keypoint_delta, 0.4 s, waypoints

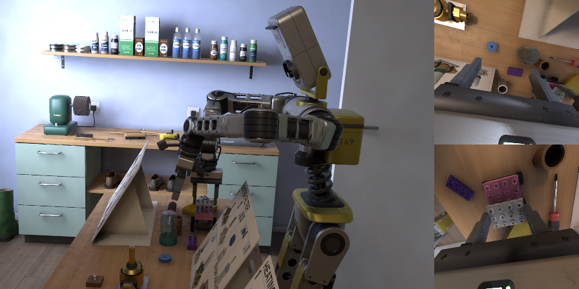R -10 604 1639, -1 100 0, -100 -1 -1, 63. L -98 493 1417, -24 97 0, -1 0 100, 90. Base. Camera 706, 1 23 97, 100 -6 0

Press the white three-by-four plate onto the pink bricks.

R500503500489500499509499500 L500500500500500500500500500 B500500500
